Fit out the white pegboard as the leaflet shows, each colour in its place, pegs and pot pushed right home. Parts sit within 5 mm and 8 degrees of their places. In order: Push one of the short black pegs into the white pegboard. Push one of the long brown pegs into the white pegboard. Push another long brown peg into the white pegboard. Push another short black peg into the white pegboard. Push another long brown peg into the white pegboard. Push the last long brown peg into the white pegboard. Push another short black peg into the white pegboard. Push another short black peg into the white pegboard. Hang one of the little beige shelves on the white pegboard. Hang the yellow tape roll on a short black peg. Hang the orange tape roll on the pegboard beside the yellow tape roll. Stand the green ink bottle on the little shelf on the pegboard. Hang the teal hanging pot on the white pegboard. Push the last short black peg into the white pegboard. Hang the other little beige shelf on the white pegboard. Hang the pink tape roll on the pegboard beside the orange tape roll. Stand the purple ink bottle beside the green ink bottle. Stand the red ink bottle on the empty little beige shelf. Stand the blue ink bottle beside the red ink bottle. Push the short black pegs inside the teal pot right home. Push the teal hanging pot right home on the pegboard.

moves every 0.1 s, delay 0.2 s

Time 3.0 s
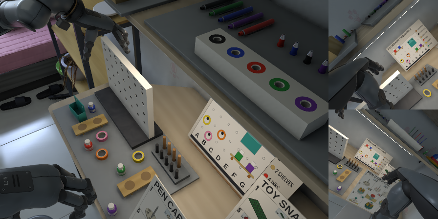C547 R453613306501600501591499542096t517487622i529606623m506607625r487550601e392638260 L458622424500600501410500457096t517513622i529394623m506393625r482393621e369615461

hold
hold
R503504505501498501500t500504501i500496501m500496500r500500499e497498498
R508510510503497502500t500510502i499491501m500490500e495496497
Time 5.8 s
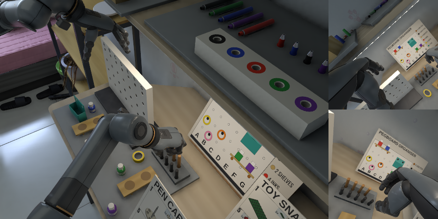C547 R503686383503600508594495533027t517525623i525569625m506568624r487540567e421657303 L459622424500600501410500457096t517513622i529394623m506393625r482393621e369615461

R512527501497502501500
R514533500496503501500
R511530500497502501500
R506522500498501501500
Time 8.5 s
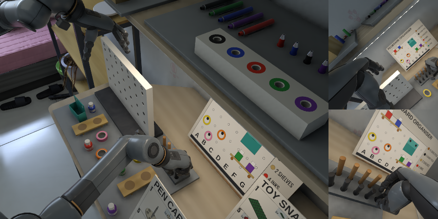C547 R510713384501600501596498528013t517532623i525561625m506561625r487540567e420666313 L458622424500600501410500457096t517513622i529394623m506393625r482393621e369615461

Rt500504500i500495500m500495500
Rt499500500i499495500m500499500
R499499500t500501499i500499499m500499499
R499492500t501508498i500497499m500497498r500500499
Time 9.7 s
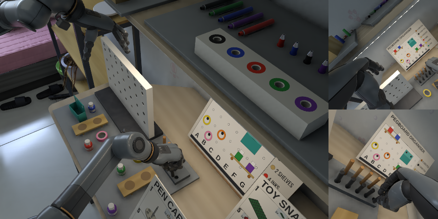C547 R503706384519598497590484540002t517537623i524555625m506555625r487540561e417666301 L459622424500600501410500457096t517513622i529394623m506393625r482393621e369615461

R473496508496489486500t501514495m500492496r500501498
R472496511496489486500r500501498
R471498514497489486500
R469497516496489486500
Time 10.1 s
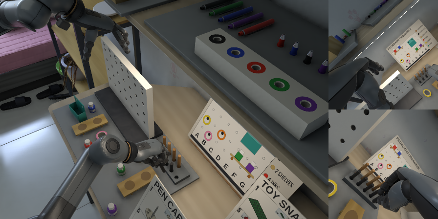C547 R492703388540592497577469555001t517537623i524555624m506555625r487541558e413669294 L458622424500600501410500457096t517513622i529394623m506393625r482393621e369615461

R469495517496489486500r500501499
R468496520497489485500e495507498
R469498522497489486500
R470498525496489486500
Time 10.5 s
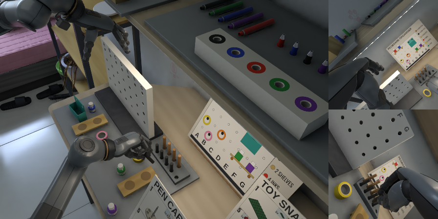C547 R479701395559581500558457569001t517537623i524555624m506555625r487542557e409672292 L458622424500600501410500457096t517513622i529394623m506393625r482393621e369615461

R470498528496489486500
R471498529497489486500
R472498530497489486500e500508513
R472498531496489486500e502506516
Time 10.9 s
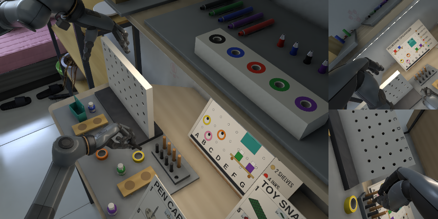C547 R466699407575566507536451579001t517537623i524555624m506555625r486542556e408677296 L459622424500600501410500457096t517513622i529394623m506393625r482393621e369615460

R473496532496489486500e502506518
R475497534497489485500e503506520
R476498535497488485500
R477498534496488486500
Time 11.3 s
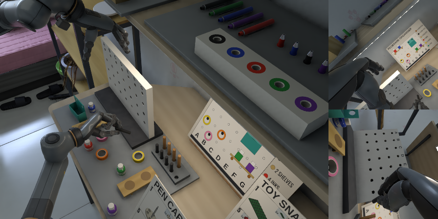C547 R456698419584551515514451586001t517537623i524555624m506555625r486542556e409679301 L458622424500600501410500457096t517513622i529394623m506393625r482393621e369615461

R478499534496489486500
R481499533497489486500e506499523
R484498533497489486500e508495523
R487498531496489486500
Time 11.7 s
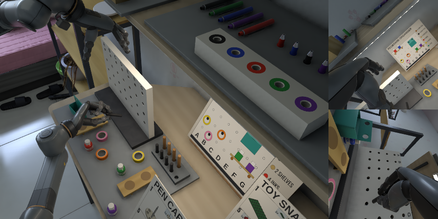C547 R445696437591530530486456589001t517537623i524555624m506555625r486542556e411681314 L458622424500600501410500457096t517513622i529394623m506393625r482393621e369615461

R488499530496488486500
R491499528497488487500
R493499527497489487500
R497499525497490487500
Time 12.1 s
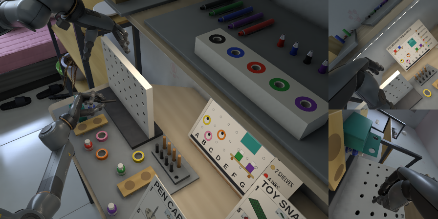C547 R439695451589513544462467586001t517537623i524555624m506555625r486542556e414678323 L458622424500600501410500457096t517513622i529394623m506393625r482393621e369615461

R501499521497491489500
R505499517497493492500
R507499512498496495500t500513496r500501500
R504500506
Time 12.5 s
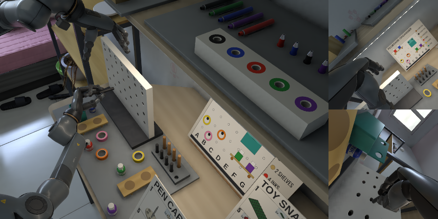C547 R438694461584500554447478582001t517537623i524555624m506555625r486542556e416675330 L458622424500600501410500457096t517513622i529394623m506393625r482393621e369615461

R501499502
hold
hold
R504500502500499500500
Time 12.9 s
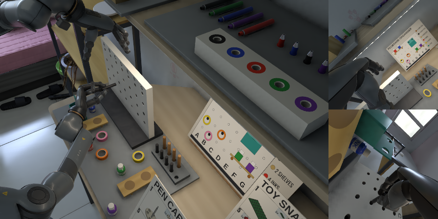C547 R440694465582497557443482580001t517537623i524555624m506555625r486543556e418672333 L458622424500600501410500457096t517513622i529394623m506393625r482393621e369615461

R508500505
R509500505
R507499505
R506500504
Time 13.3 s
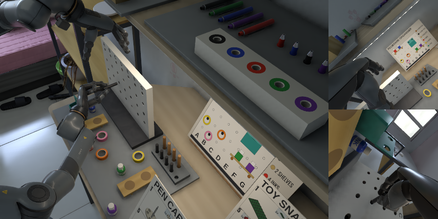C547 R442694466581497558442482580001t517537623i524555624m506555625r486543556e418670335 L459622424500600501410500457096t517513622i529394623m506393625r482393621e369615461

R506500504
R504499503
hold
R500500500
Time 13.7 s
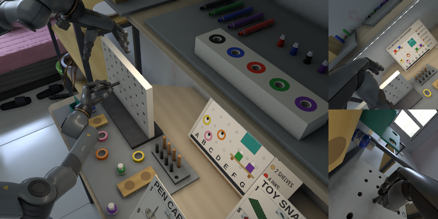C547 R445694468581497558442482580001t517537623i524555624m506555625r486543556e419669337 L458622424500600501410500457096t517513622i529394623m506393625r482393621e369615461

hold
R500500500
R502500502
R504500504
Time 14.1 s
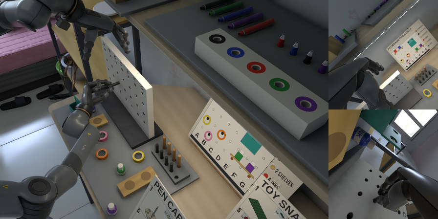C547 R445694468581497558443482580001t517537623i524555624m506555625r486543556e419669337 L458622424500600501410500457096t517513622i529394623m506393625r482393621e369615461

R505500504
R505500503
hold
hold
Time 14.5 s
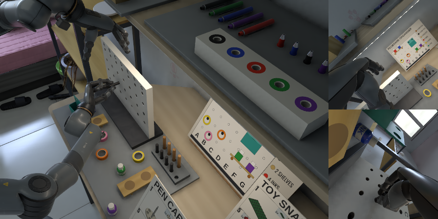C547 R447694469581497558443482580001t517537623i524555624m506555625r486543556e419668339 L459622424500600501410500457096t517513622i529394623m506393625r482393621e369615461

hold
R501500501
hold
Rt499510497i500495499m500493497
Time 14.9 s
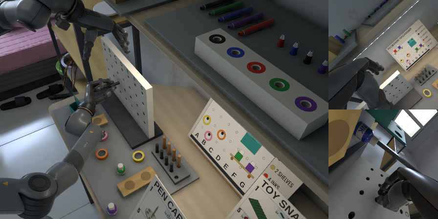C547 R447694469581497558442482580001t517537623i524554624m506555625r486543556e419668339 L458622424500600501410500457096t517513622i529394623m506393625r482393621e369615461

Rt500503499i500498500m500498499
R501500500t500499500i500501500m500501500
Rt500499500
Rt500499500i500502500m500502500
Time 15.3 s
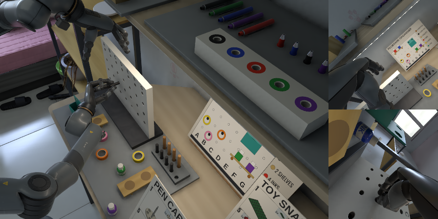C547 R447694469581497558442482580003t517536623i524555625m506556625r486543556e419668339 L458622424500600501410500457096t517513622i529394623m506393625r482393621e369615461

Rt500498500i500503500m500502500
Rt500495500i501507500m500507500r500499502
Rt500488499i501515500m500513499r500499505
Rt500491500i501511500m500510500r500499505
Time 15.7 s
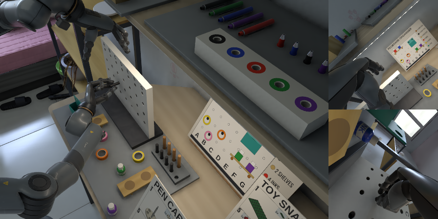C547 R448694469581497558442482580009t517533624i525558624m506559625r486543557e419668339 L458622424500600501410500457096t517513622i529394623m506393625r482393621e369615461

Rt500495500i501506500r500499505
Rm500501500r500499505
Rr500499504
R498500499r500499503
